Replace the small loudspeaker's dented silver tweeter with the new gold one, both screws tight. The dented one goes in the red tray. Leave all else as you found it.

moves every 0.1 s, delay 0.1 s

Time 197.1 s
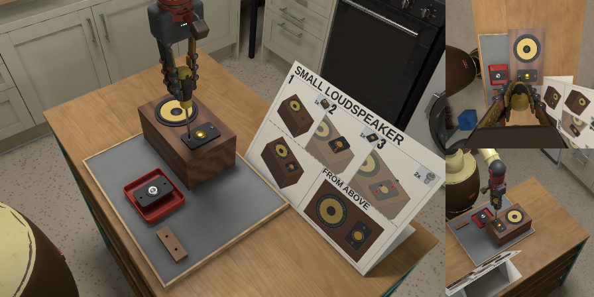C548 R483624406501600502575498567030e401524350

R497500497500445500500
R498502498500464500500
R499503499
R499502499
R499501499500500500500
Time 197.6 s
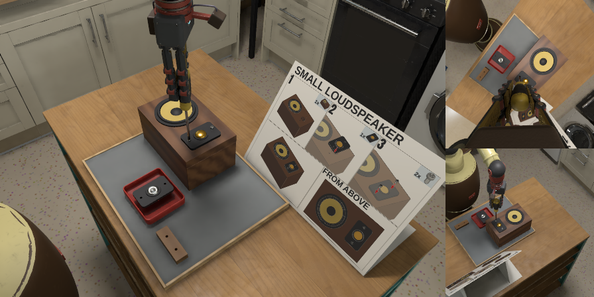C548 R484625407499600502520498598030e400524350

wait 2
R500501500500524501500
R501501501501548500500
R501501501501559500500
R501501500501560500500
R502501500500561500500
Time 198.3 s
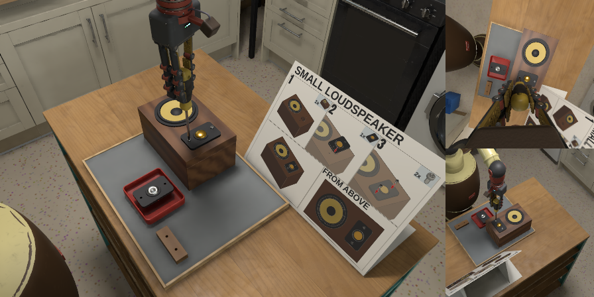C548 R483625406500600502567498575030e401525351

R502501500500561500500
R502501500500561500500
R501501499501561499500
R501501498501561499500
R501501497501561500500
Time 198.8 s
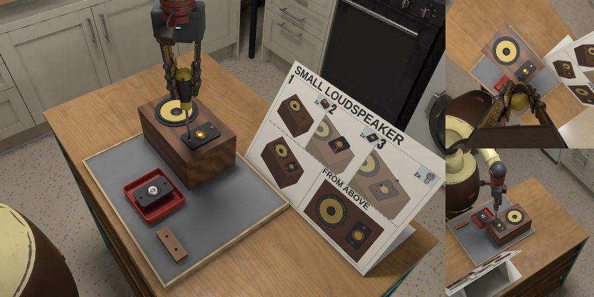C548 R481625406502600500597498477030e402525351

R502501497501561500500
R501501498500560500500
R500501498500560500500
R500501497500561499500
R499501496501561499500
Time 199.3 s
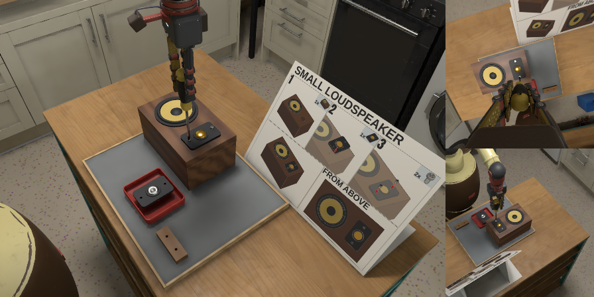C548 R480625408501600498527498404030e403525351

R499501496501561499500
R498501497501561499500
R498501498500561500500
R498501498500561500500
R498501498500561499500
